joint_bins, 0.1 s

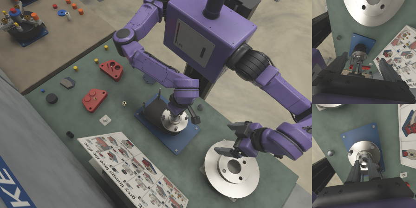R joints 89 -10 103 82 -47 -129 -128, 375 158 164, 0 0 -100, 100 -9 0, 24. L joints 147 102 63 121 -13 -130 -1, 355 355 253, 8 -46 -88, 98 18 0, 94. Torso joints 706. Base. Camera 676 293 888, -34 -28 -90, -71 70 5

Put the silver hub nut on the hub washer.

128 128 128 128 128 128 128 53 128 128 128 128 128 128 128 255 128 128 128 128
